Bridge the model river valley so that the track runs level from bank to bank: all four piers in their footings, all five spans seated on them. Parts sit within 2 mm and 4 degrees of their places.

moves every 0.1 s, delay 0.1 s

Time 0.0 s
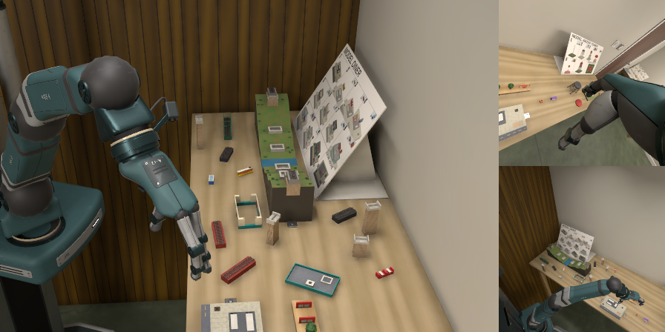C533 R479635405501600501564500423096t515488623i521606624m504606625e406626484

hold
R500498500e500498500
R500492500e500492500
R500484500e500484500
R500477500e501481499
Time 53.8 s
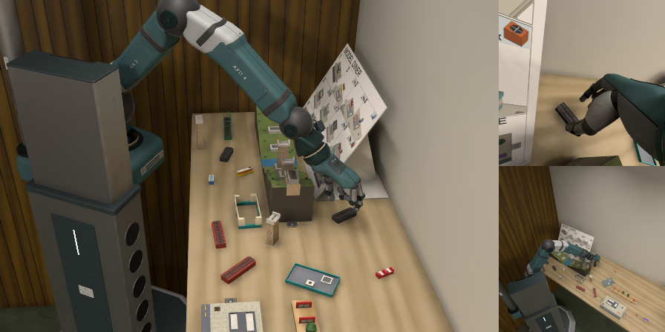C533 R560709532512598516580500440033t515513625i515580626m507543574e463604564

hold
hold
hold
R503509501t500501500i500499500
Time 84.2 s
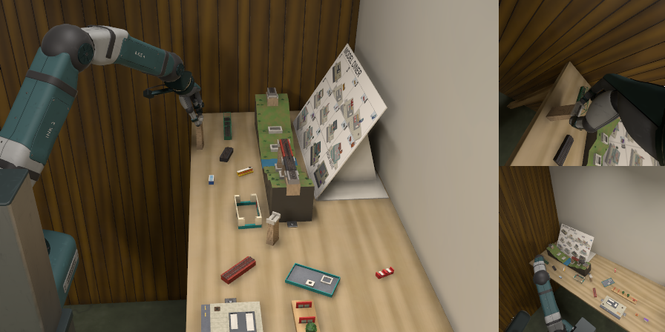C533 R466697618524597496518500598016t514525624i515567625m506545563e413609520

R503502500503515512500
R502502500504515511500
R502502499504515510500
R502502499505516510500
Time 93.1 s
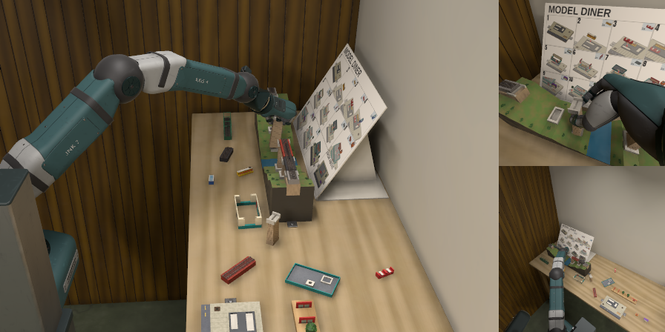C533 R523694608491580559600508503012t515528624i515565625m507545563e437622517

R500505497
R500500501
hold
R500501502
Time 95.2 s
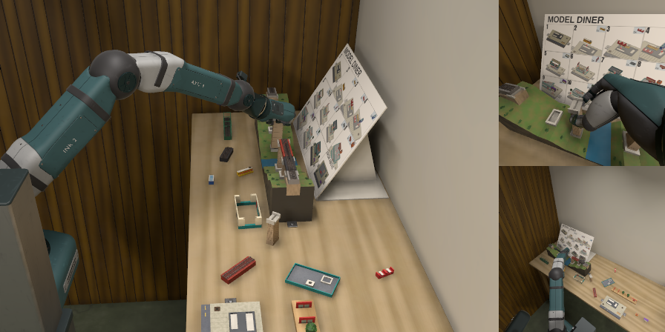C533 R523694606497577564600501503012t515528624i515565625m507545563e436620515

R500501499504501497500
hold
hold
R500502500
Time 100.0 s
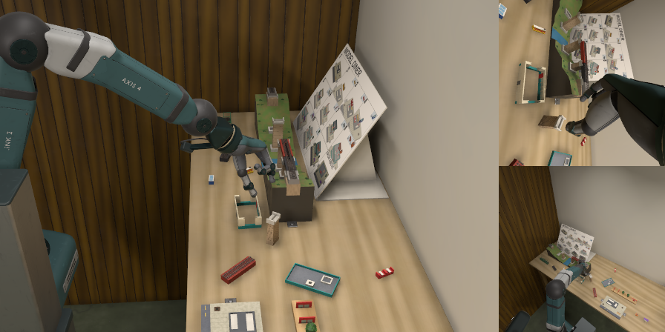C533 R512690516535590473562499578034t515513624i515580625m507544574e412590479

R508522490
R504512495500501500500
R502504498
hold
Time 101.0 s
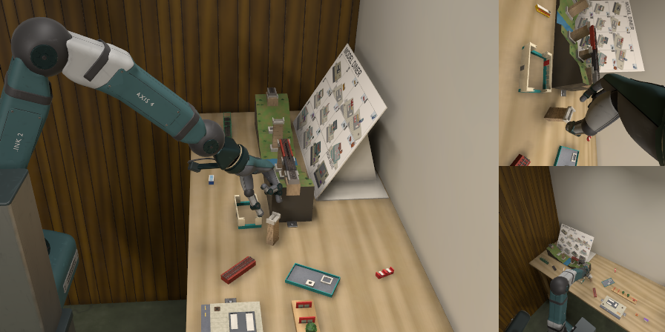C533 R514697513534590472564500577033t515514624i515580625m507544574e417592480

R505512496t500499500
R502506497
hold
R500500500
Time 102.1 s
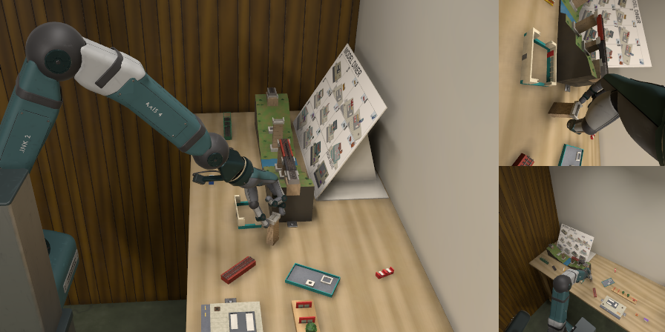C533 R517703511535589471565500576025t515519624i515574625m507544575e421594481

Ri500495500
Rt500503500i500495500
Rt500504500i500495500
Ri500497500
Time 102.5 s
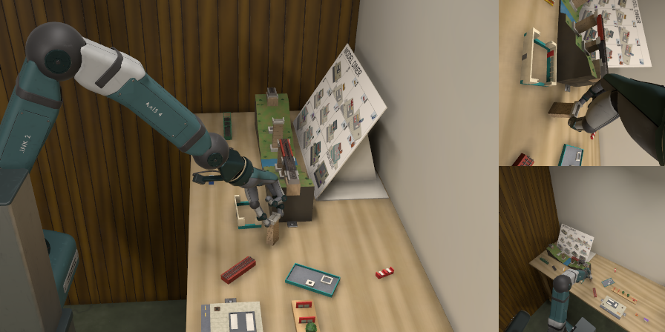C533 R517703511535589471565500576019t515522624i515569626m507544575e421594481

Rt500502499i500497499m500500499
R500501500t500506499i501493498m500500497
Rt500510498i501489497
R500501500m500500497
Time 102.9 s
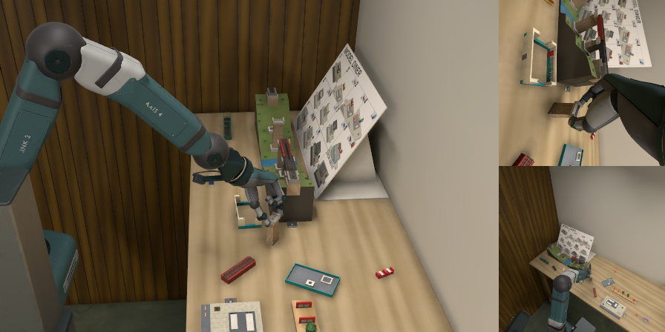C533 R517703511535589471565500576017t515523624i515567625m507544573e421594481

R500502500t501510498i501490498m500500497
Rt501510498m500500497
Rm500500497
Rm500500497
hold
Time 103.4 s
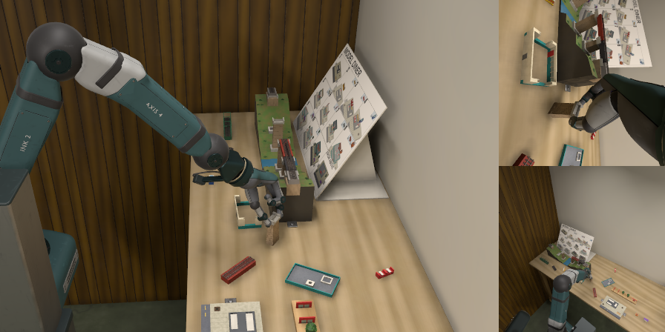C533 R517703511535589471565500576016t515524624i515567625m507544568e422594481

Rm500500497
R500501500501502502500
R501501500503505504500m500500497
R502501499506508506500
R502501499508511507500
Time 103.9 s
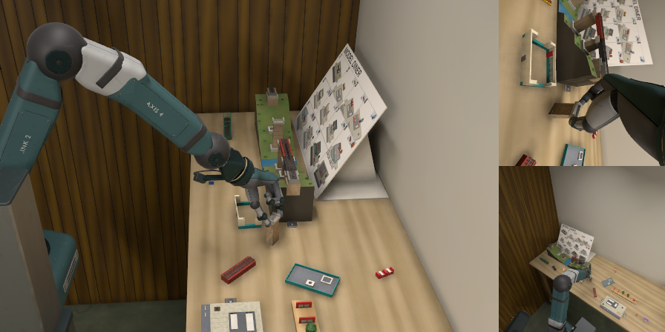C533 R517703511531591472567500574016t515524624i515567625m507544565e422595481

R502501499509513508500t502510498m500501499
R502501498509514508500
R502501498509514507500
R502501498509514506500
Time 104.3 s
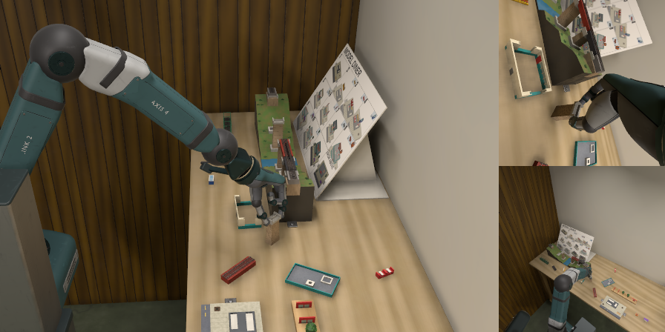C533 R517703511517596479579500561017t515524624i515567625m507545563e423595481

R502502498509515505500
R501502498510515505500
R501502498510515505500
R501502498510515504500
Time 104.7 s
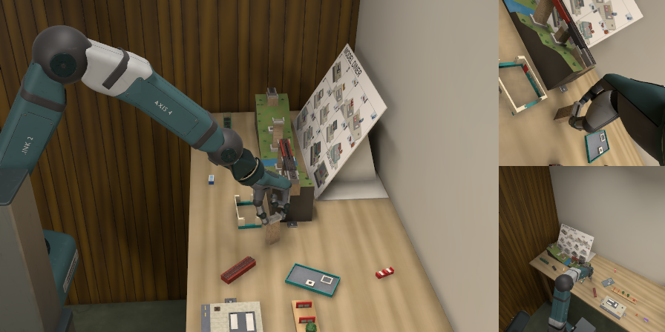C533 R517703511505599490591500542017t515524624i515567625m507545563e424596480

R501502497510515503500
R501502497510515503500
R500502497510514502500
R500502498510514501500
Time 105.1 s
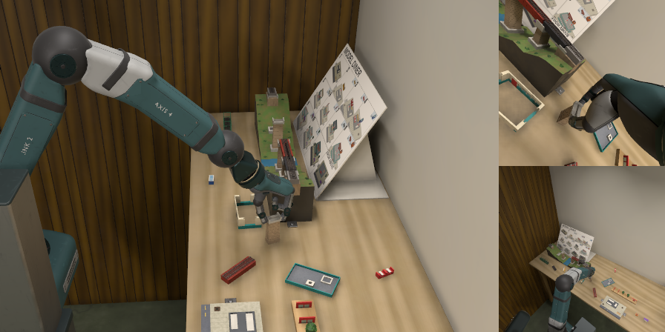C533 R517703510499600504598500521017t515524624i515567625m507545563e424596480

R500502498511515501500
R500502498511515501500
R499502497511514500500
R499503497511514499500
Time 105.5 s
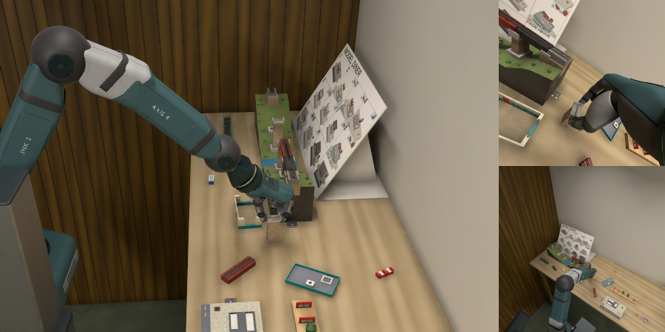C533 R517703510500598520600500500017t515524624i515567625m507545563e424595479

R499503498510512499500
R499503499508510499500
R500502499506506499500
hold
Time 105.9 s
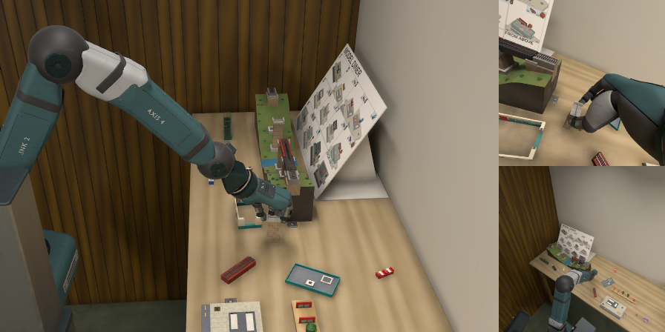C533 R517704510506594534598500483017t516524624i515567625m507545563e423595478

R500502499501501500500
hold
hold
R500489500
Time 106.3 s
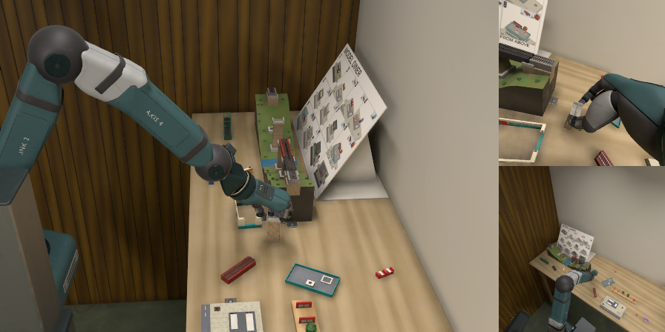C533 R517704510508593536598500480017t516524624i515567625m507545563e423595478

R499475500499499501500
R497462500496496500500
R493457500494493500500
R488468501492490501500
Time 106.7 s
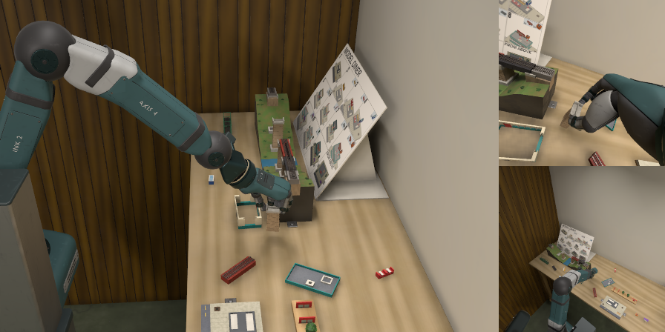C533 R517694510506594534598499482017t516524624i515567625m507545563e417592477

R486483502490487501500
R487494502491488501500
R490499502493491501500
R494500502496495501500
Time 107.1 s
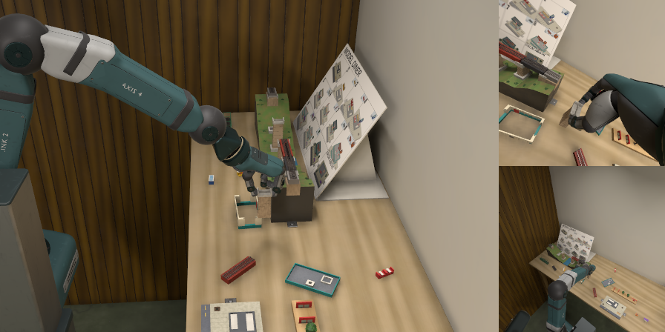C533 R511685509501598522600499499017t516524624i515567625m507545563e409589475

R498500501t500510498i502490497
hold
hold
B503500502
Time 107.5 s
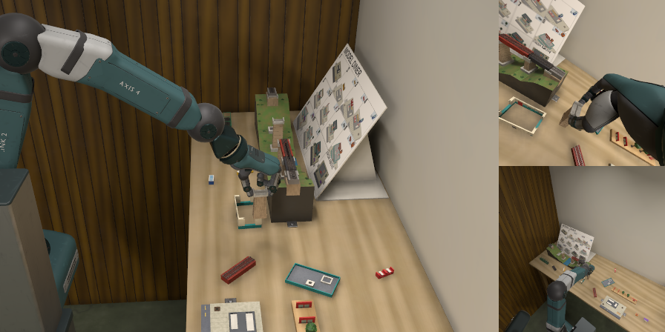C533 R509685509500598518600500503017t516524624i516566625m507545563e408589475

B513500509
B526500519
B539501529
R500501502499499500500 B549502536
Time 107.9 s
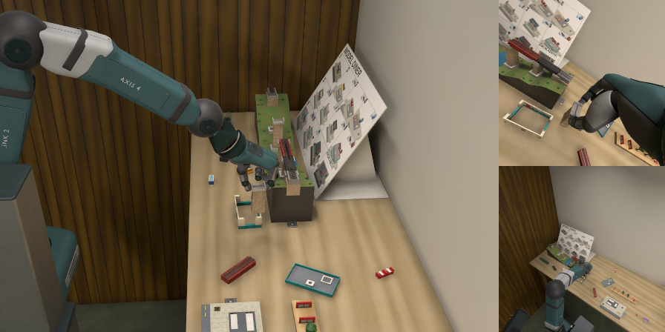C533 R508685518499598519600500506017t516524624i516566625m507545563e407589481

R499500501 B557502541
B561502543
B562503544
R500500500 B560502543
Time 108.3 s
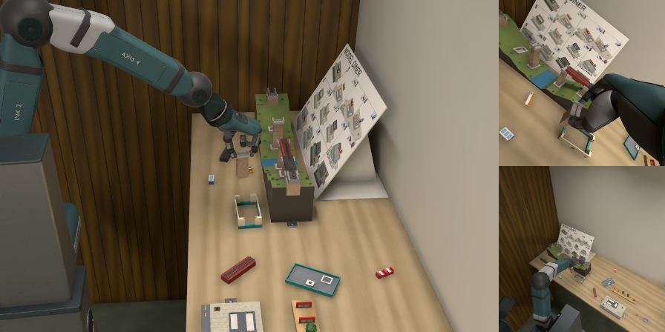C533 R495685561497598517598500520017t516524624i516566625m507545563e400589514

B554502537
B545501532
B533501524
B520501515
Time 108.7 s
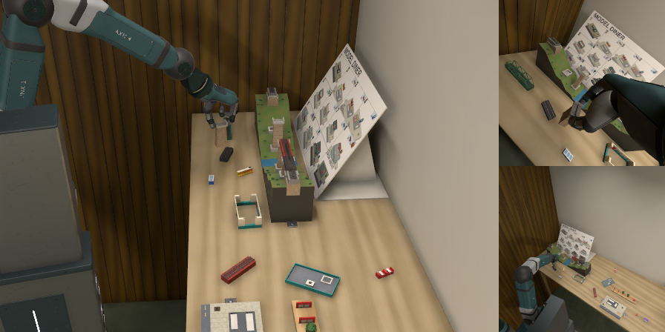C533 R483686592495598517595500530017t516524624i516566625m507545563e394589532

R501499498 B509500505
B510500494
B521500487
B535500480
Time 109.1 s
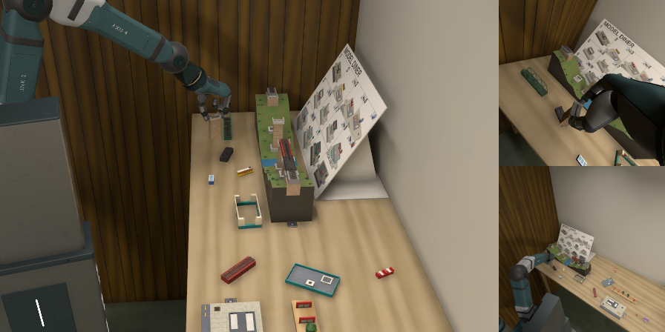C533 R479685599495598517595500532017t516524624i516566625m507545563e391589539

R499501503500500500500 B546499474
B554499469
B560498467
R500500500 B562498466
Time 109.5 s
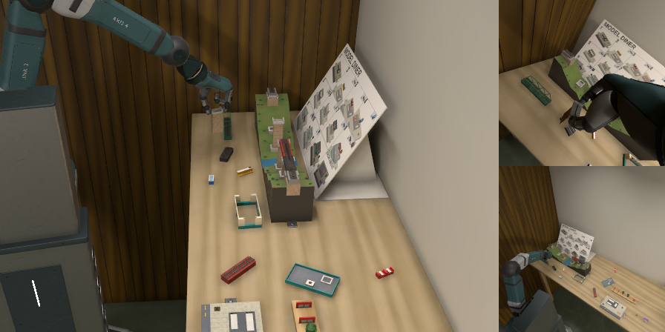C533 R480685610496598518597500525017t516524624i516566625m507545563e388589555

B561498467
B556499470
B548499474
B538499479
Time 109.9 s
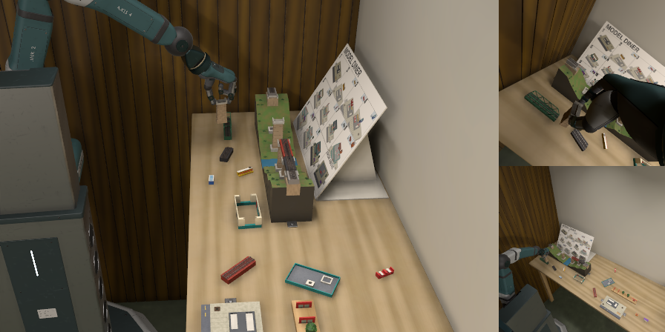C533 R483685625498598518599500515017t516524624i516566625m507545563e386589579

B526500486
R500500499 B512500494
hold
R500499499
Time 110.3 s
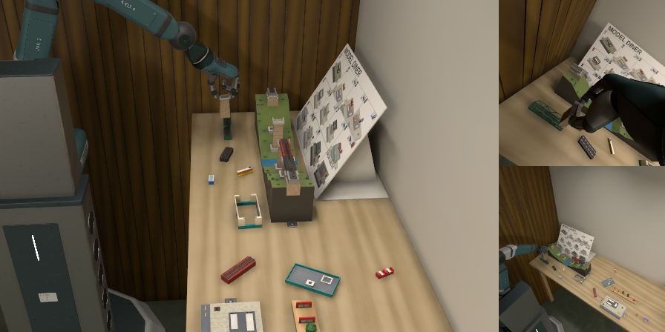C533 R484686632498598518599500511017t516524624i516566625m507545563e386589590

hold
hold
hold
hold
